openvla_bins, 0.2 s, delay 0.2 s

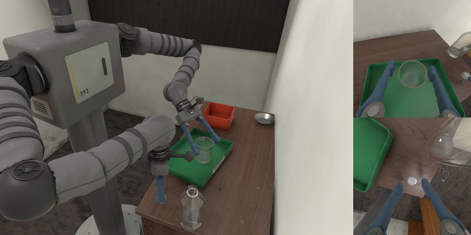R -53 241 798, -1 83 55, 11 55 -83, 56. L 117 110 937, 49 86 -16, -78 35 -52, 98. Camera 695, 0 -83 -55

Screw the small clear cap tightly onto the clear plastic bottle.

129 134 132 128 128 128 115 128 123 125 129 128 130 201
